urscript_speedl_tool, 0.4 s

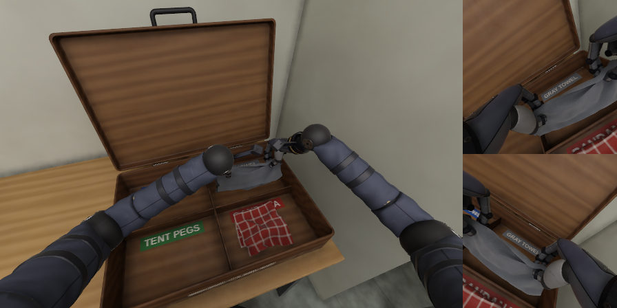R 144 514 466, -15 99 -5, -36 0 93, 1, tips 16 40 123, 24 56 125, 6 57 124, -10 43 56, -22 42 51. L -14 514 414, 15 99 4, 26 0 -97, 1, tips 16 -40 123, 23 -56 125, 6 -56 125, -10 -43 56, -22 -42 51. Base. Head 0 45. Camera 687, 0 71 71, 100 0 0

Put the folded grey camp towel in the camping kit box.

speedl(in_tool([-0.013, -0.002, 0.075, 0.00, 0.00, 0.00]), a=5) # right
rq_move(255) # right
set_thumb([0.000, 0.000, 0.000]) # right
set_index([0.000, 0.000, 0.000]) # right
set_middle([0.000, 0.000, 0.000]) # right
set_ring([0.000, 0.000, 0.000]) # right
set_little([0.000, 0.000, 0.000]) # right
speedl(in_tool([-0.010, 0.002, 0.076, 0.00, 0.00, 0.00]), a=5) # left
rq_move(255) # left
set_thumb([0.000, 0.000, 0.000]) # left
set_index([0.000, 0.000, 0.000]) # left
set_middle([0.000, 0.000, 0.000]) # left
set_ring([0.000, 0.000, 0.000]) # left
set_little([0.000, 0.000, 0.000]) # left
set_base([0.000, 0.000, 0.000])
set_head([0.00, 0.00])
